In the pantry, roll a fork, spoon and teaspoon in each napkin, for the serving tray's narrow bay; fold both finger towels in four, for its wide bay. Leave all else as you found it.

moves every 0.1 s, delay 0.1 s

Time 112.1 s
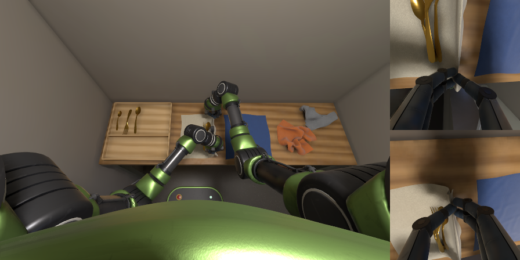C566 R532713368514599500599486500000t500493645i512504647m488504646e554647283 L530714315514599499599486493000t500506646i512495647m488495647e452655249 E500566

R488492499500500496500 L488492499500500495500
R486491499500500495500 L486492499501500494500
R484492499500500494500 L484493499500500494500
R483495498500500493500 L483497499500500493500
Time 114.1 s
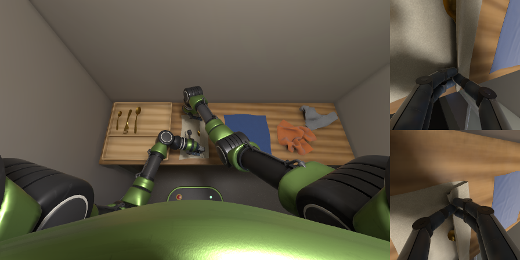C566 R512722368545589500589455501000t500493645i512504647m488504646e538639293 L511722316546589500589454493000t500506646i512495647m488495647e447654238 E500566

L500503498500500499500
hold
hold
hold
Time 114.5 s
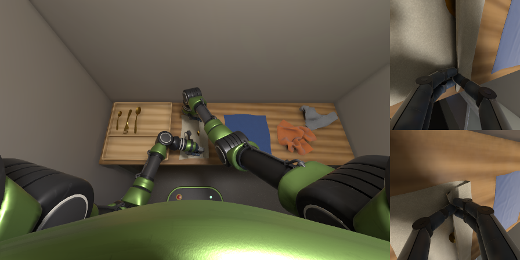C566 R512723367546589500589454500000t500493645i512504647m488504646e537639293 L511724315547588500588453493000t500506646i512495647m488495647e447654238 E500566

hold
hold
R501500499
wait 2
R500500499500500503500t500514493i500489495m500491495 L499500499500500503500t500485492i500512494m500512494
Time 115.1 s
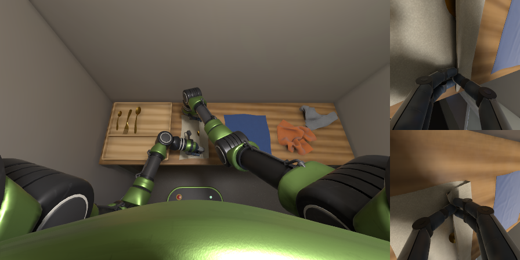C566 R512723367546589500589454500000t500493645i512504647m488504646e538639293 L511724315547588500588453493000t500506646i512495647m488495647e447654238 E500566

R499499499500500507500t500504497i500498498m500499498 L499500499500499507500t500496496i500502497m500502497
R498500498500500512500t500493500i500509500m500509500 L498501499500498513500t500508499i500492499m500492499
R497500498500500517500t500488501i500512500m500512501 L497501499499498517500t500512500i500488500m500489500
R495501498500500519500t500487501i500513500m500513501 L494500500499498519500t500514501i500487501m500487501
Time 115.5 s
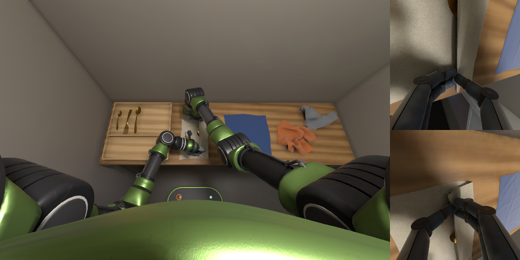C566 R512723367539592500592461500000t500491644i512508646m488508646e539640292 L510724315540592500592460494000t500508644i512492645m488492646e447654237 E500566

R493500499500500519500t500493500i500507500m500508500 L493500500500498518500t500508501i500492501m500493501
R491501499500500516500t500498500m500503500 L490499500500498516500i500497500
R489500500500500513500 L489500500500499514500
R487500499500500511500 L487499499500500512500t500499500i500501500
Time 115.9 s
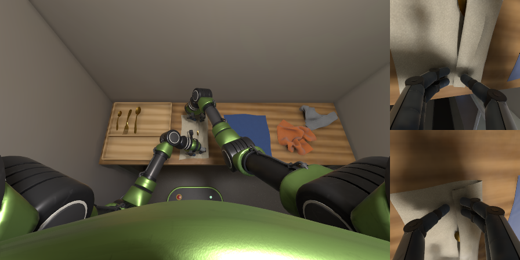C566 R509724367521598500598479500018t500482645i512517646m488517646e543643290 L507724316522598500598478497019t500519645i512482646m488483647e446654238 E500566

R486499499500500511500 L487499499500500511500
R487498499500500510500 L487497499500500510500
R488496499500500509500m500499500 L488496499500500509500
R488494499500500508500 L488495499500500508500
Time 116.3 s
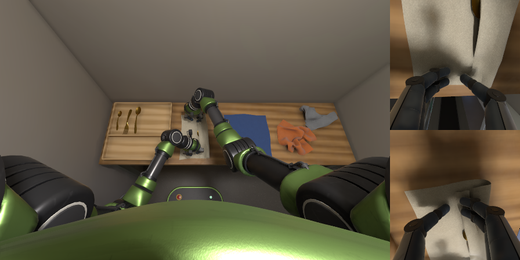C566 R504724367510600500600490500018t500482646i512517646m488518647e544643289 L503724316510600500599490497018t500518645i512483646m488483647e446654238 E500566

R488493499500500508500 L488493499500500508500
R488492499500500507500 L488492499500500507500
R488492499500500505500 L488492499
R488491499 L489491499500500503500
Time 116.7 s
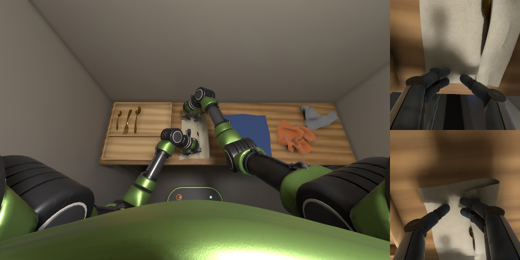C566 R500722367502600500600498500018t500482646i512517646m488517647e545643289 L499722315502600500600498497018t500518645i512483646m488483647e446654238 E500566

R488491499 L489491499
R488490499 L489491499
R488490499 L489492499
R489490499 L489492499
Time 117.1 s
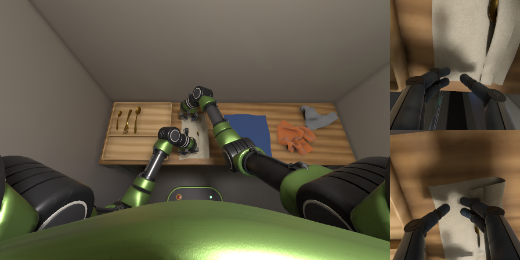C566 R496719367500600500600500500018t500482646i512517646m488517647e544643289 L495719316500600499600500497018t500518645i512483646m488483647e446654237 E500566

R490491499 L489491499
R491492499 L491492499
R493494499 L493493499
hold
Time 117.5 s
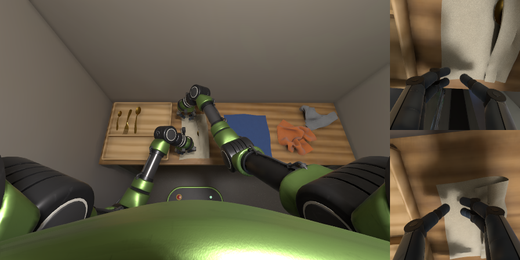C566 R493717367500600500600500500018t500482646i512517646m488517647e543642289 L492717315500600499600500497018t500518645i512483646m488483647e446654235 E500566

hold
hold
hold
R504496494t500492500i500509500m500509500 L493494499501499500500
R508494489t500483500i500517500m500517500 L485488499502497500500
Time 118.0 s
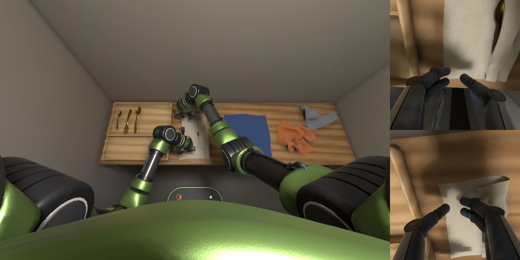C566 R492716367500600500600500500018t500482646i512517646m488517647e542642290 L491716315500600499600500497018t500518645i512483646m488483647e446654235 E500566

R515491482t500476500i500524500m500524500 L472479499504495500500
R520490477t500479500i500521500m500522500 L463474498505493501500
R525491472i500514500m500514500 L455476500506492504500
R527494470 L450482504506491507500
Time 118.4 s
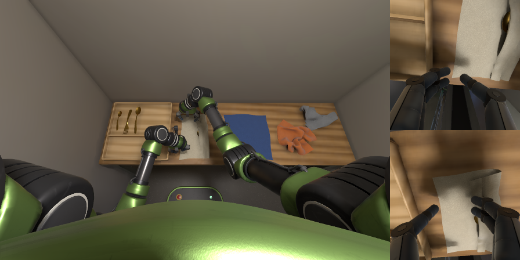C566 R497714362500600500600500500066t500458646i512540647m488541647e545646284 L483710315500600503600500502018t500518645i512483646m488483647e446653230 E500566

R529498469 L447490508505490510500
R529501470 L445495511505490512500
R530503470 L444496512505490513500
R530503470 L443497512505490513500
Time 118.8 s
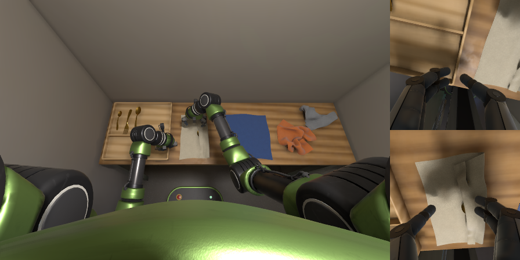C566 R506713353500600500600500500073t500454646i512545647m488544647e551650274 L466707319490599509599509512018t500518645i512483646m488483647e448652225 E500566

R530503470 L443497512505489513500
R529502471 L445497511505489513500
R524502475500500500500 L452497509504491511500
R519502480 L461497507504493509500
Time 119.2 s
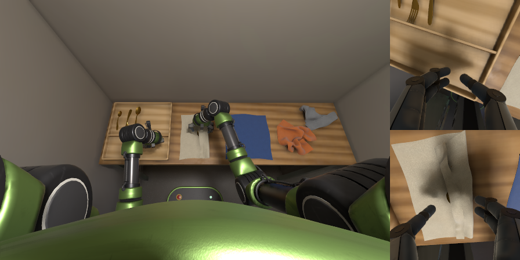C566 R515714344500600500600500500073t500454646i512545647m488544647e555653263 L448706322476596512595520524018t500518645i512483646m488483647e451652225 E500566

R512502487 L475498505502496506500
hold
hold
hold
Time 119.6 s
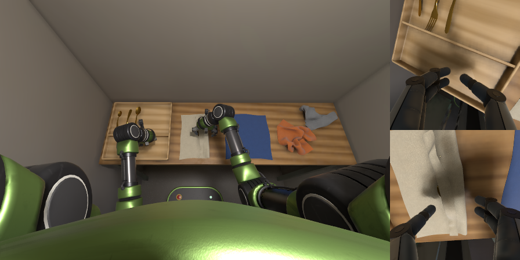C566 R518715340500600500600500500073t500454646i512545647m488544647e557654257 L440705324470595512592526529018t500518645i512483646m488483647e453652227 E500566

L500499499
hold
R500501499
R499504499
R498509500
R497514501
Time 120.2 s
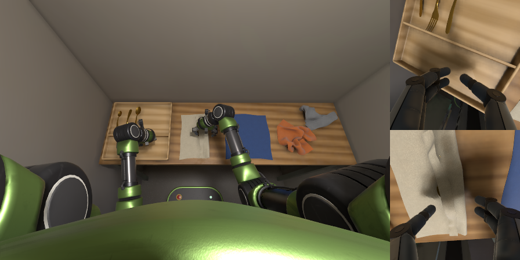C566 R519715340500600500600500500073t500454646i512545647m488544647e557654257 L439705324469594512592526529018t500518645i512483646m488483647e453652227 E500566

R497518502
R496520502
R496519502
R497516501
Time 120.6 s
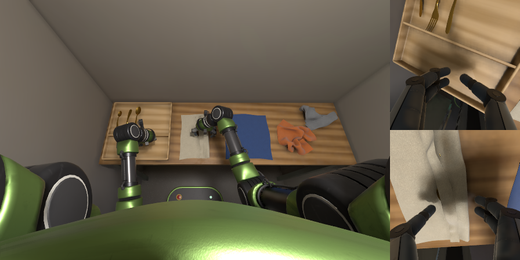C566 R517720341500600500600500500073t500454646i512545647m488544647e557654259 L439705324469594512592526529018t500518645i512483646m488483647e453652227 E500566

R498511501
hold
hold
hold
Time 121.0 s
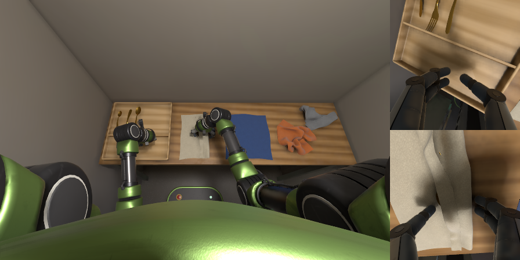C566 R517725342500600500600500500073t500454646i512545647m488544647e557654260 L439705324469594512592526529018t500518645i512483646m488483647e453652226 E500566

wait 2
R500500499t500504500i500496500m500496500
R498500499t500512500i500488500m500488500
R497500499i500488500
R495499499t500512500i500488500m500488500
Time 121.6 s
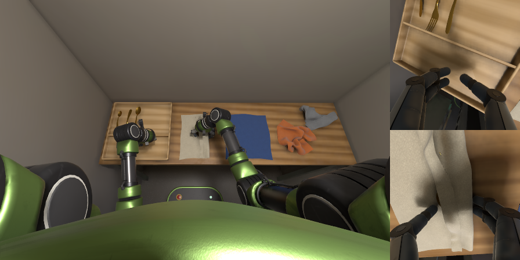C566 R516725342500600500600500500060t500461646i512538647m488538647e556654260 L439705324469594512592526529018t500518645i512483646m488483647e453652227 E500566

R494499499t500512500i500488500m500488500
R494499499t500503499i500498499m500498499
R495499499t500506498i500495499m500495499
R496499499t500504500i500495500m500495500
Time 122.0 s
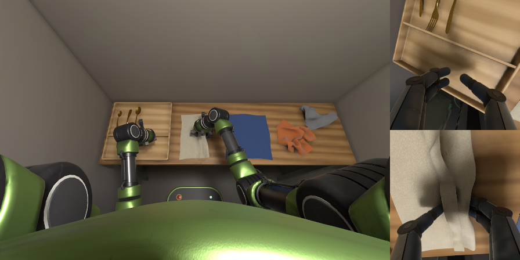C566 R514725342500600500600500500040t500471645i512529646m488528647e556654260 L439705324469594512592526529018t500518645i512483646m488483647e453652227 E500566

Rt500504500i500497500m500496500
Rt500505499i500496499m500496499
Rt500508498i500494499m500494499
hold
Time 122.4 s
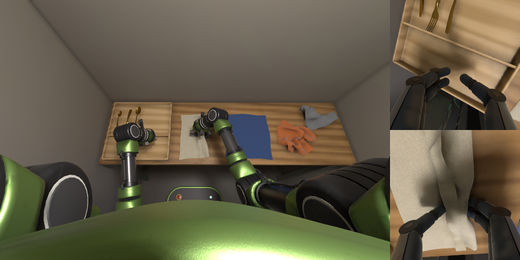C566 R514725342500600500600500500031t500477645i512525646m488524646e556654261 L439705324469594512592526529018t500518645i512483646m488483647e453652227 E500566

hold
Rt500503500i500496500m500497500
Rt500501500i500498500
Rt500500501i500499500m500499500
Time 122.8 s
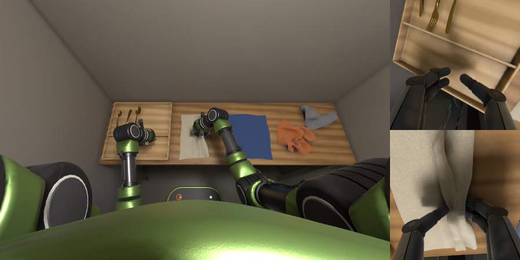C566 R514725342500600500600500500020t500482644i512520646m488519646e556654261 L439705324469594512592526529018t500518645i512483646m488483647e453652227 E500566

hold
Rt500499501m500501500
Rt500499501
Rm500501501
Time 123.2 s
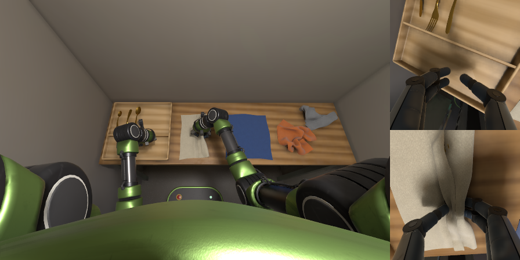C566 R514725342500600500600500500021t500482645i512520646m488519646e556654261 L439705324469594512592526529018t500518645i512483646m488483647e453652227 E500566

Ri500501501
hold
hold
Ri500499500
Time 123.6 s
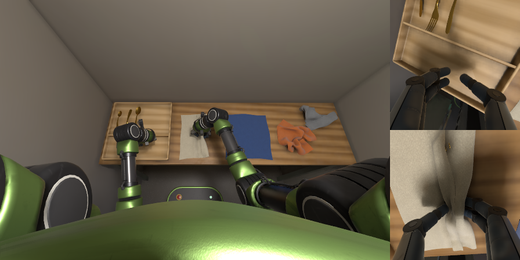C566 R514725342500600500600500500022t500481645i512521647m488520647e556654261 L439705324469594512592526529018t500518645i512483646m488483647e453652227 E500566

hold
hold
Rm500499500
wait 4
Rt500501500i500498500m500499500
Rt500505499i500496499m500496499
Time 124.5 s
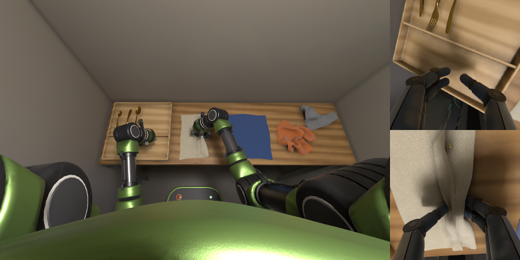C566 R514725342500600500600500500022t500481645i512520647m488519647e556654261 L439705324469594512592526529018t500518645i512483646m488483647e453652227 E500566

R499500499t500507497i500494498m500494498
R498500499t500507497i500494498
Rt500506498m500496499
R498499500t500501500i500498500m500499500
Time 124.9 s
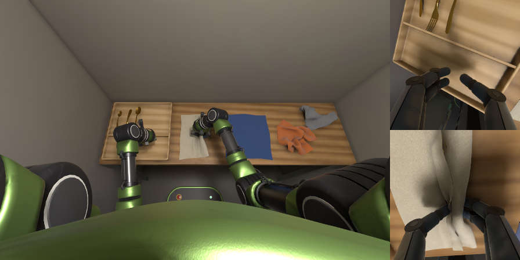C566 R513725342500600500600500500011t500487643i512515645m488514645e556654261 L439705324469594512592526529018t500518645i512483646m488483647e453652226 E500566

Rt500501501m500499500
Rt500500501
hold
Rt500501500i500498500m500498500
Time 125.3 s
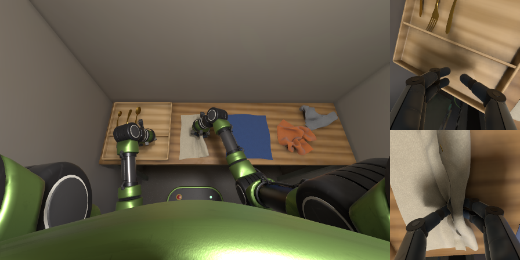C566 R513725342500600500600500500010t500487644i512515646m488514645e556653261 L439705324469594512592526529018t500518645i512483646m488483647e453652227 E500566

hold
hold
Rt500502500i500498500m500498500
R500500499500500499500
